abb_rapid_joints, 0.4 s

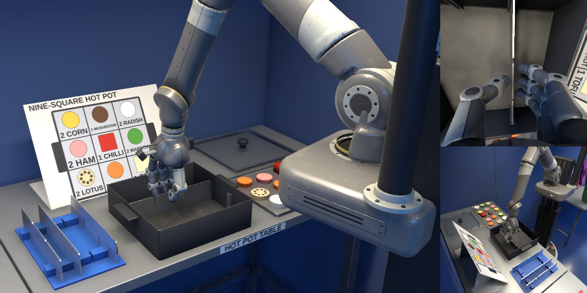R joints -1 48 2 108 -16 21 22, 601 19 65, 11 -2 -99, 96 -25 12, 12, tips 0 -19 175, 30 17 178, 0 17 177, -30 17 178. Torso joints 925. Base. Camera -329 878 725, 61 -70 -38, -75 -67 3
MoveAbsJ [-1.0,47.6,2.2,108.2,-16.1,20.8,21.6], vmax, fine, tool0;
g_MoveTo 12.1;
Set_thumb [0.0,-18.8,175.5];
Set_index [30.3,16.7,178.5];
Set_middle [0.0,16.5,177.5];
Set_ring [-30.3,17.3,177.8];
Set_torso [924.7];
Set_base [0.0,0.0,0.0];

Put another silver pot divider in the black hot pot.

MoveAbsJ [-0.8,46.2,2.4,108.8,-16.1,21.8,21.1], vmax, fine, tool0;
g_MoveTo 13.6;
Set_thumb [0.0,-20.5,175.3];
Set_index [30.3,18.3,178.5];
Set_middle [0.0,17.6,177.5];
Set_ring [-30.3,18.3,177.9];
Set_base [-0.1,0.0,0.0];
